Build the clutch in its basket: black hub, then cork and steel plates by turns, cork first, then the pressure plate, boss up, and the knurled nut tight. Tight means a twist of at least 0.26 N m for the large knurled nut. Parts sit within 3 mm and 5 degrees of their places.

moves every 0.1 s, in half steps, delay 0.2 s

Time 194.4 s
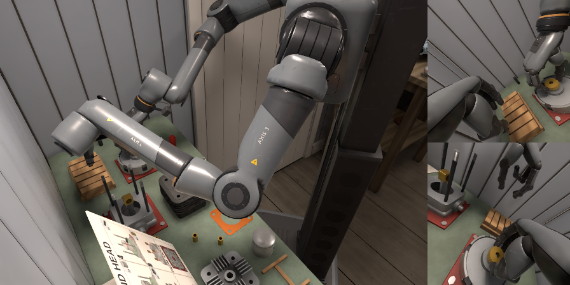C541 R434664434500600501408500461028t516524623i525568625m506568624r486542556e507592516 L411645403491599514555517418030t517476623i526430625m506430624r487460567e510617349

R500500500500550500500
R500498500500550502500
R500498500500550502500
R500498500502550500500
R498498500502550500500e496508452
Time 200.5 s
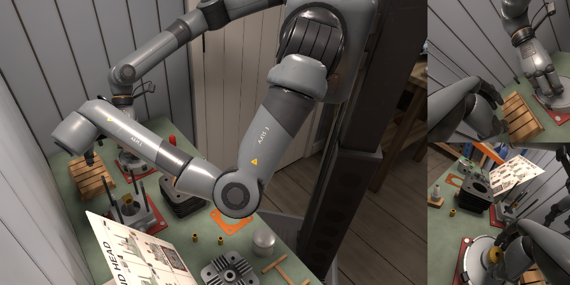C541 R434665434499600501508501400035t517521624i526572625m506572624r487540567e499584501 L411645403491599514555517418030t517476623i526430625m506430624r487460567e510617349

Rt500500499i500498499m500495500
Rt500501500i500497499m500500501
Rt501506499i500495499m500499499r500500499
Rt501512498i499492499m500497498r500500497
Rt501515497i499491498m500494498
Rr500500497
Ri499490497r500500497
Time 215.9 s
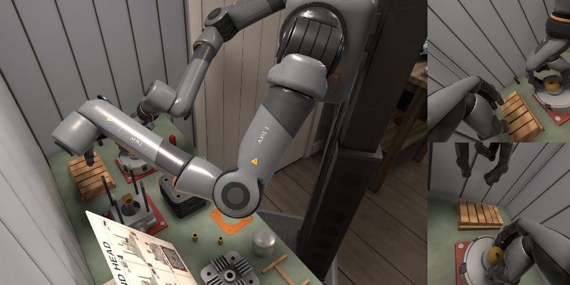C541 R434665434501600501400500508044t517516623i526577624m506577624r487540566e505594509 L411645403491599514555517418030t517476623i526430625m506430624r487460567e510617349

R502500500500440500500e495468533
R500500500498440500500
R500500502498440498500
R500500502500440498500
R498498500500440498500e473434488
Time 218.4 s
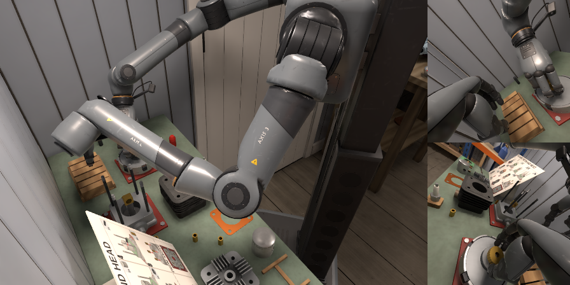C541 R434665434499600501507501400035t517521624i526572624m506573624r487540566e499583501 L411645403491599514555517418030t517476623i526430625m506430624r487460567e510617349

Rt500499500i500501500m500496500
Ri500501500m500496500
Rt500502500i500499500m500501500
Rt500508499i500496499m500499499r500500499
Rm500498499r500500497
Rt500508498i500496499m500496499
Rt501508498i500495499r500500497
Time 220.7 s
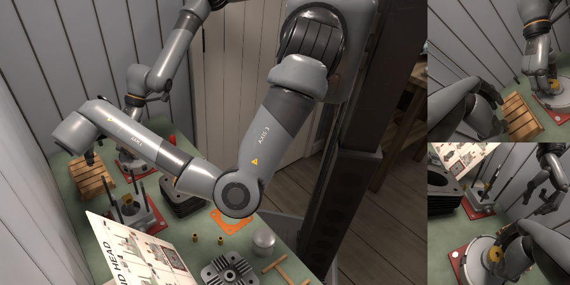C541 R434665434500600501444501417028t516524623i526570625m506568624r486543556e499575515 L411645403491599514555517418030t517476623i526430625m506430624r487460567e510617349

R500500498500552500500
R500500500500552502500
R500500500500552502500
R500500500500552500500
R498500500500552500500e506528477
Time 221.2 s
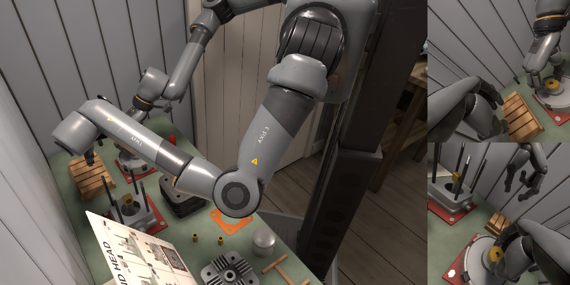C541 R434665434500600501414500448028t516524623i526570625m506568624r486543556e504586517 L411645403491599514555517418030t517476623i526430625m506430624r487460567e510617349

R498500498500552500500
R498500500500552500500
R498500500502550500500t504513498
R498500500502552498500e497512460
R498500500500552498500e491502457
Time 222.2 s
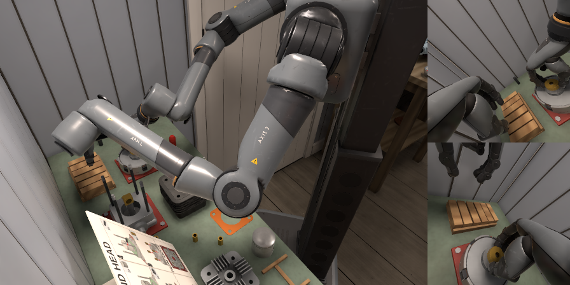C541 R434665435500600500408500539028t517524624i526569625m506567624r486543556e506598500 L411645404491599514555517418030t517476623i526430625m506430624r487460567e510617349

R498500500502516498500
hold
hold
Rt502510498i500496499m500497499
Rt501503500i500499500m500499500
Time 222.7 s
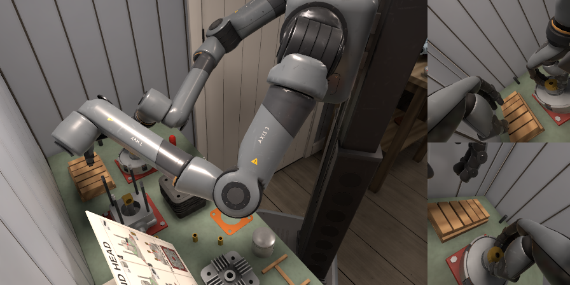C541 R435665434500600500419500558028t516524624i526569625m506567624r486543556e506600493 L411644403491599514555517418030t517476623i526430625m506430624r487460567e510617349

Rt500499500i500501500m500501500
R500500500t500499500i500502500m500501500
Rt500499500i500502500m500502500
Rt501498500i500503500m500503500
Rt501494500i501506500m500507500r500499502
Rm500507500r500499505
Rr500499505
Rt500499499r500499505
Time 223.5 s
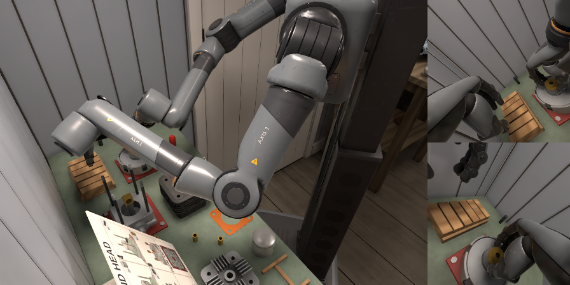C541 R434665434500600500419500558036t517519624i526573625m506572624r486542556e506599493 L411645403491599514555517418030t517476623i526430625m506430624r487460567e510617349

Rr500499505
Rr500499505
hold
hold
R500500500500488500500e495492516
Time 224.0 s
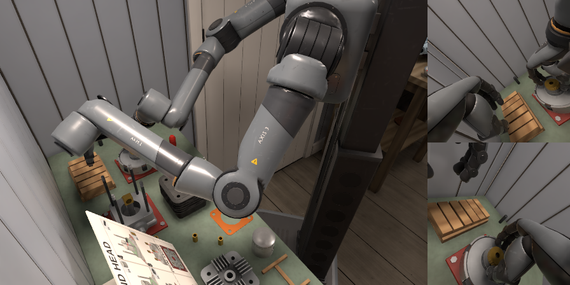C541 R434665434501600501419500558044t517516623i526577625m506577624r487540565e506600493 L411645403491599514555517418030t517476623i526430625m506430624r487460567e510617349

R500500500500472500500
R498500502500458500500
R500498502500446500500
R500498502498440500500
R500500502498440500500e498476554
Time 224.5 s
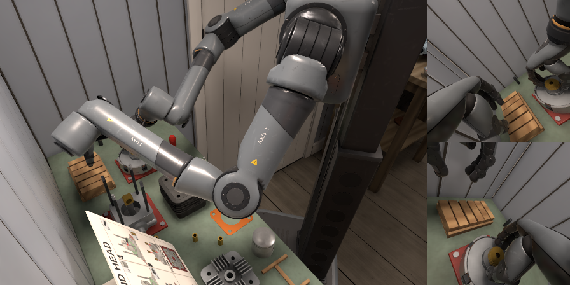C541 R434665434501600501407500537044t517516623i526577625m506577624r487540566e505597502 L411645403491599514555517418030t517476623i526430625m506430624r487460567e510618349

R500500500500440500500
R500500500500440500500
R500500500498440500500
R500498502498440498500
R500498502500440498500e488458523
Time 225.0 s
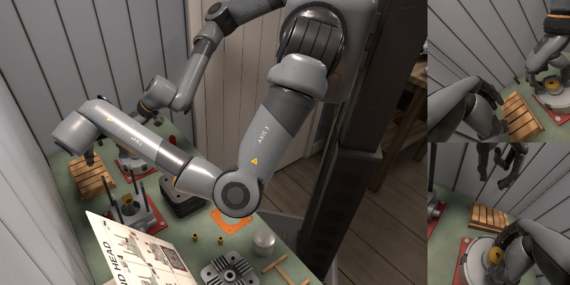C541 R434665434500600501402500481044t517516623i526577625m506577624r487540566e505591514 L411645403491599514555517418030t517476623i526430625m506430624r487460567e510617349

R498500500500440500500
R500500500498440500500
R500500500498442498500e473428488
R498498500500448498500e470426472
R496496500500454500500e480450473
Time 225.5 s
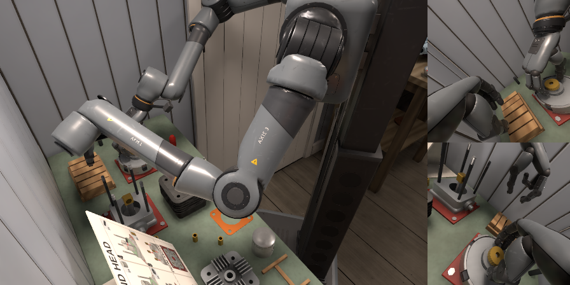C541 R434665434499600501424500436044t517516623i526577625m506577624r487540566e502582517 L411645403491599514555517418030t517476623i526430625m506430624r487460567e510618349

R498498500500456500500
R500498500502454500500e501520488
R502498498500452500500
R502502502500448498500
R500500502500444500500
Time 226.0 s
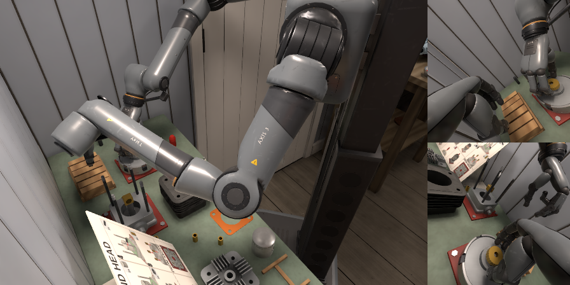C541 R433664434499600501459500409044t517516623i526577625m506577624r487540566e498573511 L411645403491599514555517418030t517476623i526430625m506430624r487460567e510618349

R502500500500448500500
R500500498502460500500
R500500498502476500500
hold
hold
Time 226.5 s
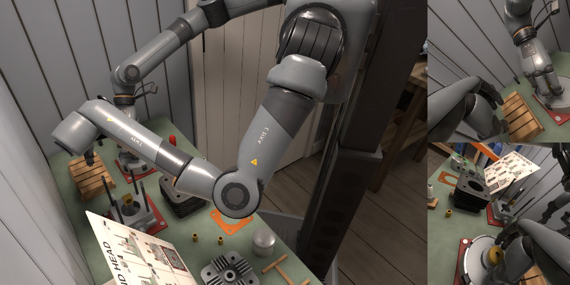C541 R434665434499600500506500400044t517516623i526577625m506577624r487540566e499584501 L411645403491599514555517418030t517476623i526430625m506430624r487460567e510618349

Rt500501500i500499500m500499500
Rt500505500i500495500m500495500
R500500500
Ri500495500m500496500
Rt500503500i500495500m500496500
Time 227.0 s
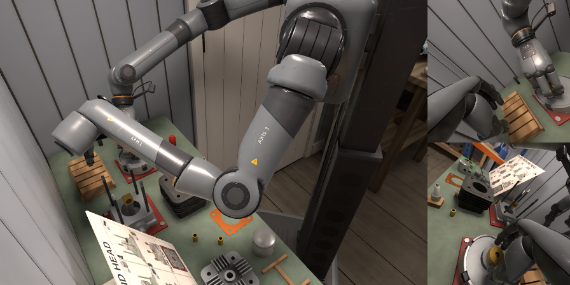C541 R433665434499600501508501400039t517518623i526574625m506574624r487540566e499584501 L411645403491599514555517418030t517476623i526430625m506430624r487460567e510618349

Rt500503500i500495500m500496500
Rt500503500i500498500m500496500
Rt500499500i500500499m500496500
Rt500501500i500498499m500499500
Rt500506499i500495499m500498499r500500499
Rt501510498i499494499m500497498r500500497
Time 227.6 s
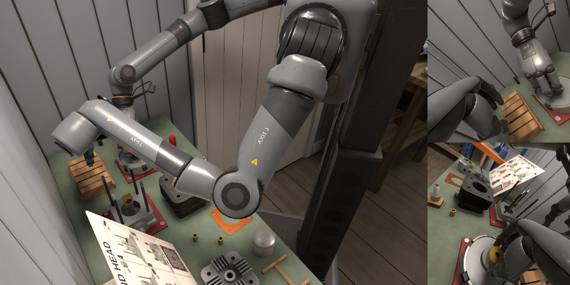C541 R433665434499600501508501400031t517521623i526570624m506568625r487540566e499584501 L411645403491599514555517418030t517476623i526430625m506430624r487460567e510618349

Rm500497499
Ri500494499m500497499r500500497
Rr500500497
Rm500496499
Rt501509499i499493499r500500497
R502500500500508500500r500500497
R502500500500518500500
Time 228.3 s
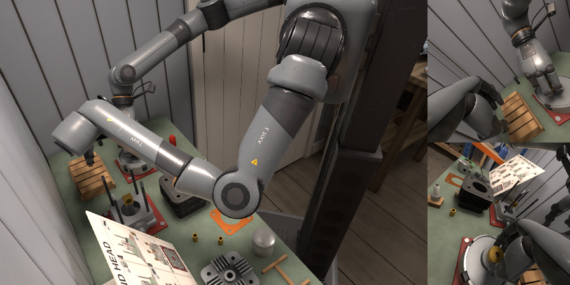C541 R433665434499600501508501400029t517523623i526569625m506568624r487540561e499584501 L411645403491599514555517418030t517476623i526430625m506430624r487460567e510618349

R500500502500530500500t501511498r500501498
R498500502500542500500e501476540
R498500502500550500500m500496499r500501499
R500500502500552502500t502512497i499493498r500501499
R500500502500550502500m500495498r500501499
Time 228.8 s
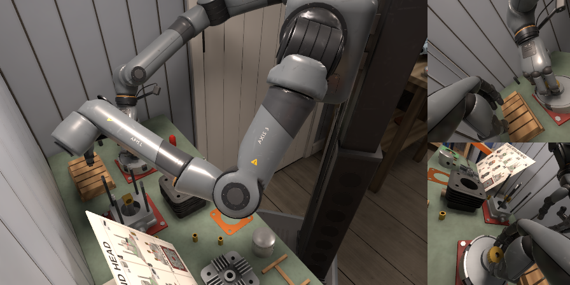C541 R433665434500600501481501402029t516523623i525569625m506568624r487541558e499579509 L411645403491599514555517418030t517476623i526430625m506430624r487460567e510618349

R500500502498548500500r500501499e499478518
R500500500498548498500e512514523
R502500500498550498500
R502500500500552500500
R500500498500552502500
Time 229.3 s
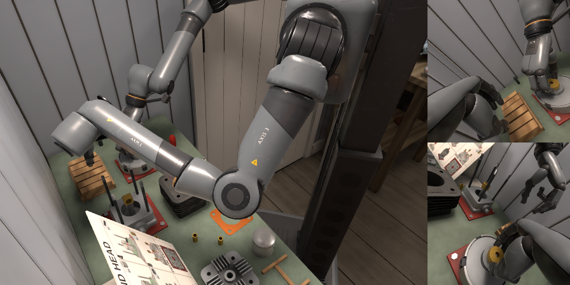C541 R434665434500600501443501418028t516523623i526569625m506567624r486542557e499575514 L411645403491599514555517418030t517476623i526430625m506430624r487460567e510617349

R500500498500550502500
R500500500498550500500
R500500500500552500500
R500500500500552500500e507530481
R500498500500550500500
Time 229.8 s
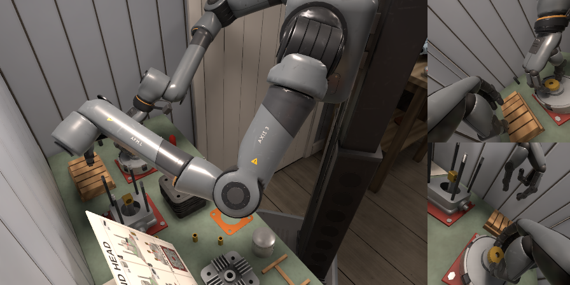C541 R434665434500600500410500457028t516523623i526569624m506568624r486542557e506591516 L411645403491599514555517418030t517476623i526430625m506430624r487460567e510617350

R500498500500550500500
R500500498502550500500t503512498
R500500498502550500500
R500500500500550500500e495506460
R500500500500550500500
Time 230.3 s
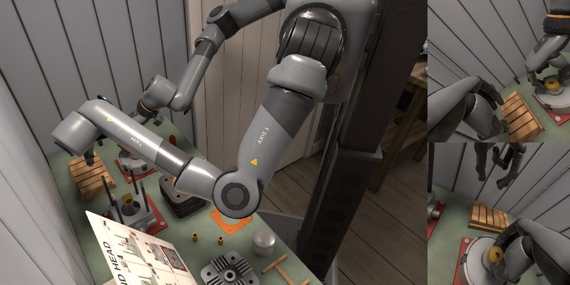C541 R434665435501600500400501503028t516523623i525568624m506567624r486542557e507597508 L411645404491599514555517418030t517476623i526430625m506430624r487460567e510618349

R500500498502550500500
R500500498502550500500e498508450
R500498500500544500500
R500498500500534500500
R500500498502520500500
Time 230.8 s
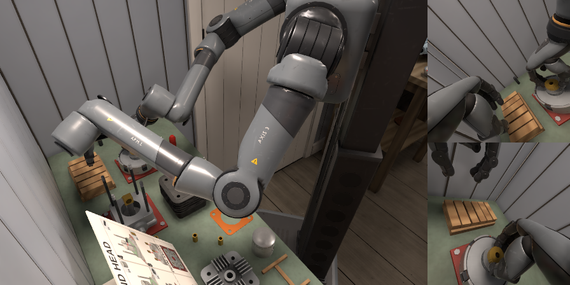C541 R434665435501600500412500547028t516523623i525568624m506567624r486542557e506599496 L411645403491599514555517418030t517476623i526430625m506430624r487460567e510618349

hold
hold
Rt503509498i500495499m500497499
R500498500500500500500t501503500i500499500m500499500
Rt500499500i500501500m500501500
Rt500499500i500501500m500501500
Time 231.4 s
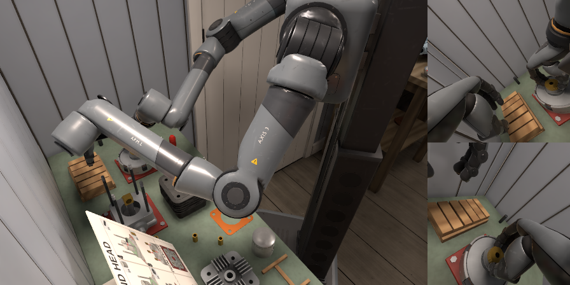C541 R434665434501600500419500558029t516523623i526569625m506568624r486542557e506600493 L411645404491599514555517418030t517476623i526430625m506430624r487460567e510617349

R500500500t500498500i500502500m500502500
Rt500498500i500503500m500503500
Rt500494500i501506500m500507500r500499502
Rt500496500m500507500r500499505
Rt501497500i500504500r500498506
Rt501500500r500498506
Rr500499505
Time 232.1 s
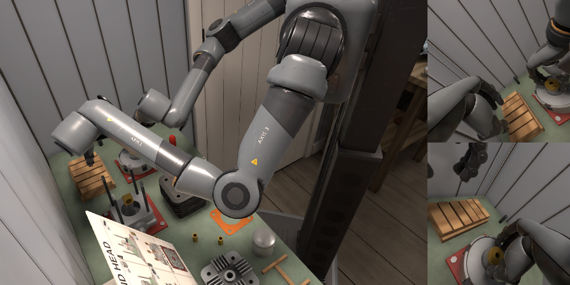C541 R434665434501600500419500558041t516517623i526575625m506575624r487542559e506600493 L411645403491599514555517418030t517476623i526430625m506430624r487460567e510617349

Rr500500504
hold
hold
R500500500500488500500
R500500500500472500500
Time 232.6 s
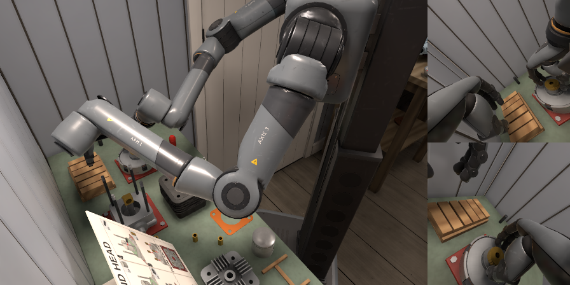C541 R434665434501600500419500558043t517517623i526577625m506577624r487540566e506600493 L411645403491599514555517418030t517476623i526430625m506430624r487460567e510617349

R500500502500458500500
R500500502500446500500e496484554
R500498500498440500500
R500498500498440500500
R500500500500440500500e498476548
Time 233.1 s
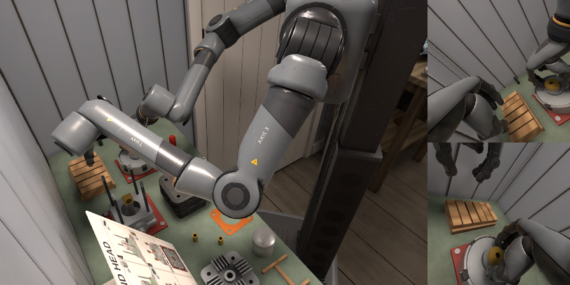C541 R434665434500600501405500532043t517517623i526577625m506577624r487540567e506598502 L411645403491599514555517418030t517476623i526430625m506430624r487460567e510617349

R500500500500440500500
R500500500498440498500
R500498500498440498500
R500498502500440500500e490458523
R500498502500440500500
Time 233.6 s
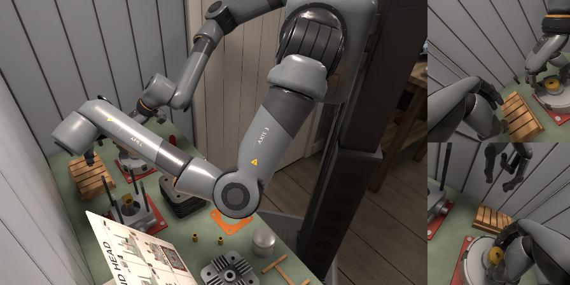C541 R434665434500600501403500476043t517517623i526577625m506577624r487540567e505592514 L411645403491599514555517418030t517476623i526430625m506430624r487460567e510618349

R500500500498440498500
R498500500498440498500
R498498500500448500500e470426476
R498498500500454500500e476442470
R496498500500458500500e488478477
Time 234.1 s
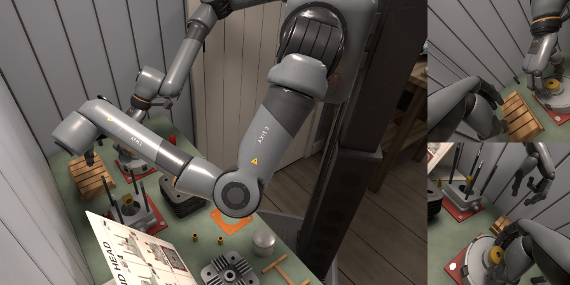C541 R434665434500600501435500424043t517517623i526577625m506577624r487540567e499575515 L411645404491599514555517418030t517476623i526430625m506430624r487460567e510617349

R498498500500456500500e501522488
R502498500500452500500e509550493
R502500500500446500500
R502500500502442500500
R502500498500448498500
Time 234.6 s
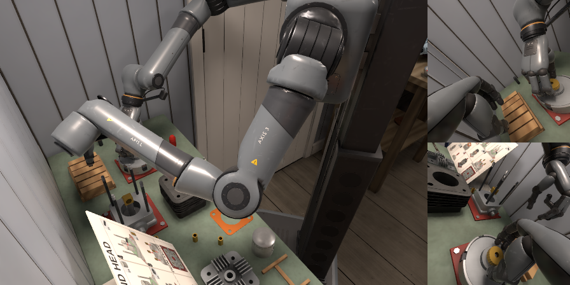C541 R433665434499600500467500406043t517517623i526577625m506577624r487540567e499577511 L411645403491599514555517418030t517476623i526430625m506430624r487460567e510617349

R502500498500460500500
R502500500500476500500
hold
hold
hold
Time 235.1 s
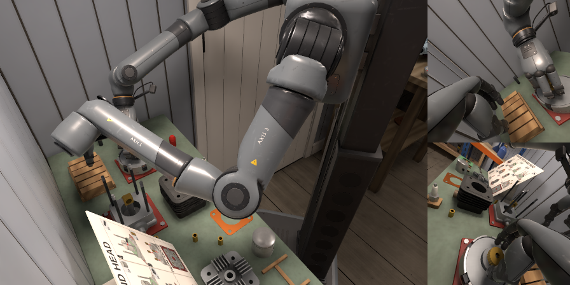C541 R434665434500600500508500400043t517517623i526577625m506577624r487540567e499584501 L411645403491599514555517418030t517476623i526430625m506430624r487460567e510618349

Rt500501500i500499500m500499500
Rt500505500i500495500m500496500
hold
Rt500505500i500495500m500496500
Rt500504500i500495500m500496500
Rt500504500i500495500m500496500
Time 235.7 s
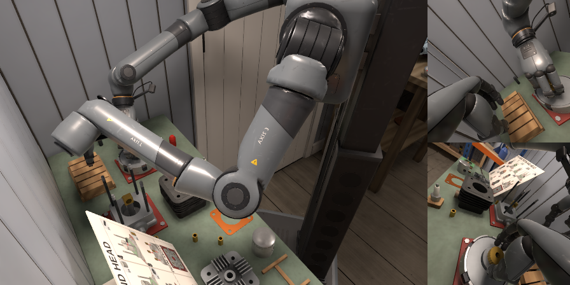C541 R434665434500600500508500400036t517521624i526572625m506573624r487540567e499584501 L411645403491599514555517418030t517476623i526430625m506430624r487460567e510618349

Rt500498500i500498500m500496500
Rt500498500i500500499m500496501
Rm500496501
Rt500505499i500497499m500499499
Rt501510498i500495499m500498498r500500498
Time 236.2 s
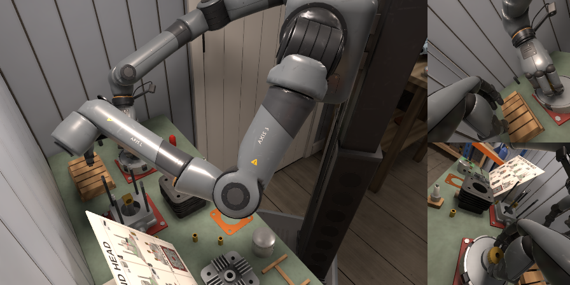C541 R434665434499600500508500400032t517520624i526570624m506568625r487540567e499584501 L411645403491599514555517418030t517476623i526430625m506430624r487460567e510618349

Ri500495500r500500497
Rt501509499i500495500m500496499
Ri500494499r500500497
Rr500500497
hold
Rr500500497
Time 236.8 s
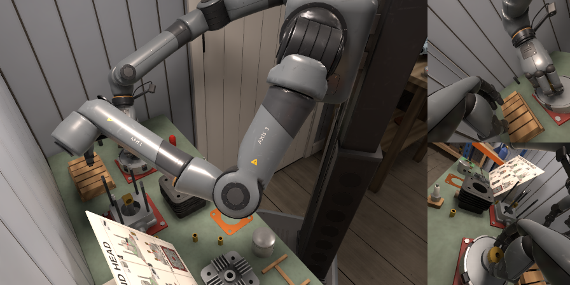C541 R434665434499600500508500400029t517522624i525569624m506568624r487540562e499584501 L411645403491599514555517418030t517476623i526430625m506430624r487460567e510618349

hold
R500500502500508500500
R500500502500518500500m500497499r500501498
R498500502502532500500
R498500502502542500500t501510498r500501498e501472540
R498500502500548502500t501509498r500501499
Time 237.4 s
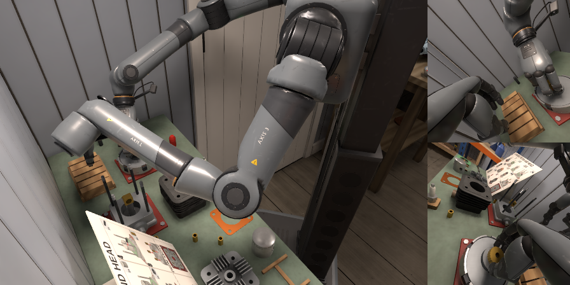C541 R434665434500600500501500400029t517522624i525568624m506568625r487541559e499584504 L411645403491599514555517418030t517476623i526430625m506430624r487460567e510618349

R498500502500550502500t501510498i499494499m500496499r500501499
R498500502500550500500t501511497i499493498m500495498r500501499
R500502502498550500500t501512497i499492498e499480518
R500502500498550500500e512514525
R502500500498550500500t501512498
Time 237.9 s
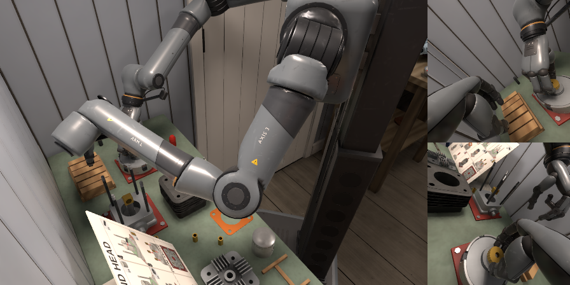C541 R434665434500600502455501411029t517523623i526569624m506568624r486542557e499574513 L411645403491599514555517418030t517476623i526430625m506430624r487460567e510617349

R500500500500550500500
R500500500500550500500
R500500500500552500500
R500500500500552502500
R500500502500550502500
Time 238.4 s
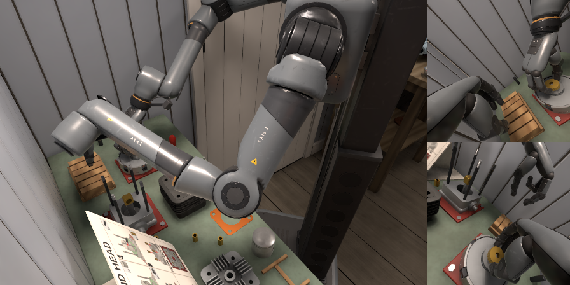C541 R434665434500600501420501440028t516523623i525568624m506568624r486543556e504587517 L411645403491599514555517418030t517476623i526430625m506430624r487460567e510617349

R500500502500550500500
R500500500500550500500e504524476
R500500500500550500500
R500500500500550500500
R500500500500550500500
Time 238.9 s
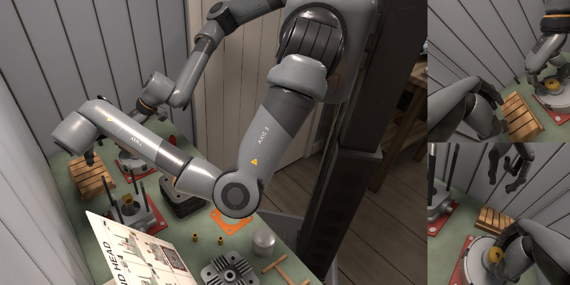C541 R434665434500600500402501479029t516523623i525568624m506568624r486543556e507594513 L411645403491599514555517418030t517476623i526430625m506430624r487460567e510617349

R500500500502550500500t503512497m500496499e495508458
R500500500502550500500
R500500500500550500500e496506454
R500500500500550500500
R500500500502544500500
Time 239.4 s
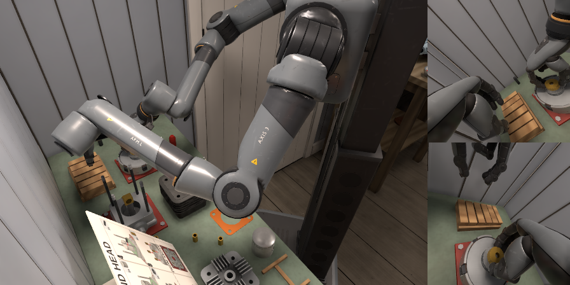C541 R434665434501600500403501526029t516523623i525568624m506568624r486543556e507598503 L411645403491599514555517418030t517476623i526430625m506430624r487460567e510617349

R500500500502532500500t502512498m500497499
R500500500500520500500t502510499i499494499m500498500
Rt502509499
hold
R500500500
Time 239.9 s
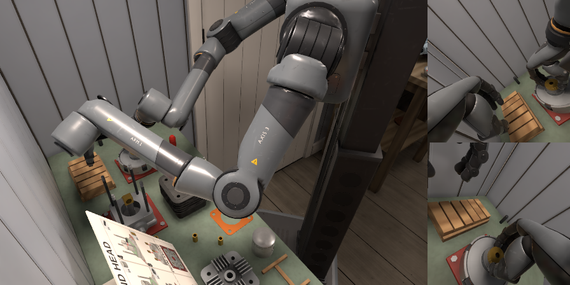C541 R434665434501600500419501558029t517522624i525568624m506568625r486543556e507600493 L411645403491599514555517418030t517476623i526430625m506430624r487460567e510617349

Rm500498499
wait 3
R500502498
hold
hold
Rt501507499i500496499m500499500
Rt500502500i500499500
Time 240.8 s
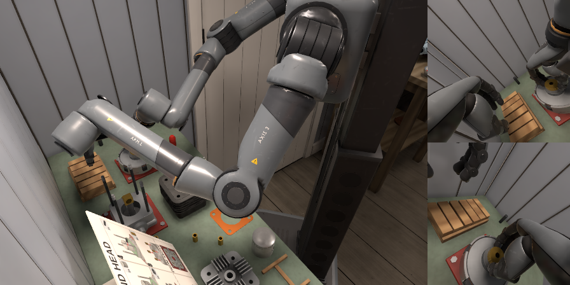C541 R434665434501600500419501558031t516521624i526569625m506569625r486543556e507600493 L411645404491599514555517418030t517476623i526430625m506430624r487460567e510617350

Rt500499500i500501500m500501500
Rt500498500i500501500m500501500
Rt500498500i500502500m500502500
R500500500t501497500i500502500m500503500
Rt501494500i501507500m500507500r500499502
Rt500496500r500499505
Rt500498500r500497506
Rr500498506
Rr500499505
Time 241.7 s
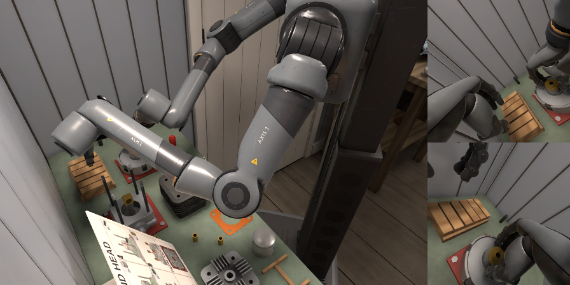C541 R434665434501600500419501558044t517516624i526576625m506576625r487541560e507600493 L411645403491599514555517418030t517476623i526430625m506430624r487460567e510617349

hold
Rr500501502
hold
Rr500500501
R500500500500498500500
R500500500500486500500
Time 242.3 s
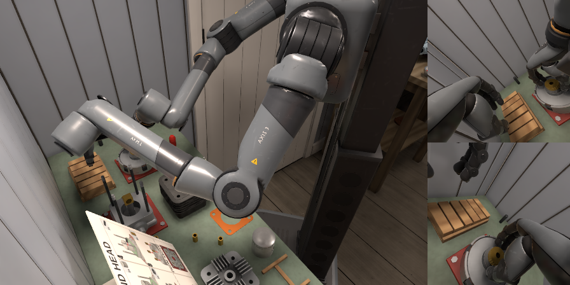C541 R434665434501600500419501558044t517516624i526577625m506577625r487540566e507600493 L411645403491599514555517418030t517476623i526430625m506430624r487460567e510617349

R500500500500472500500
R500500502500456500500e494488547
R500500502500446500500
R500500502500440500500
R500500500500440500500
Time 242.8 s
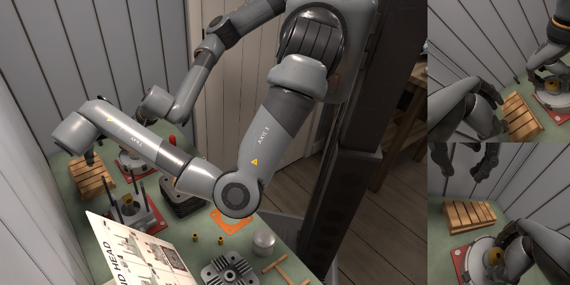C541 R434665434501600501407501536044t517516624i526577625m506577625r487540567e506599498 L411645403491599514555517418030t517476623i526430625m506430624r487460567e510617349

R500498500498440500500e498474548
R500498500498440500500
R502500502500440500500
R502500502500440500500
R500498500498440500500e488458525
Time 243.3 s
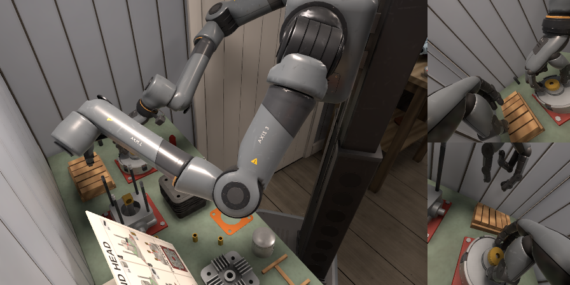C541 R434665434500600501402500480044t517516624i526577625m506577625r487540567e506594512 L411645403491599514555517418030t517476623i526430625m506430624r487460567e510617350

R498498500498440498500
R500500500500440498500
R500500500500442498500
R500500500498446500500
R496498502500454500500e476448470
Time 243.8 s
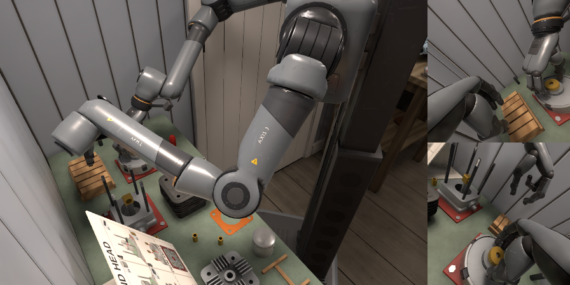C541 R434665434500600501432501427044t517516624i526577625m506577625r487540567e501579516 L411645403491599514555517418030t517476623i526430625m506430624r487460567e510617349

R496498502500456500500e488482477
R500498500500454500500
R504500498500450498500
R502498500502446500500
R502500500500444500500
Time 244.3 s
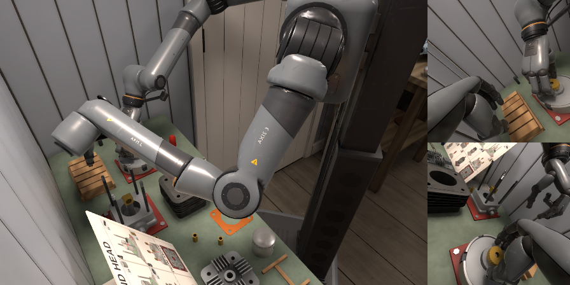C541 R433665434499600501465500406044t517516624i526577625m506577625r487540567e498574511 L411645403491599514555517418030t517476623i526430625m506430624r487460567e510617349

R500500500500450500500
R502500500500462500500
R502500500500480500500
hold
hold
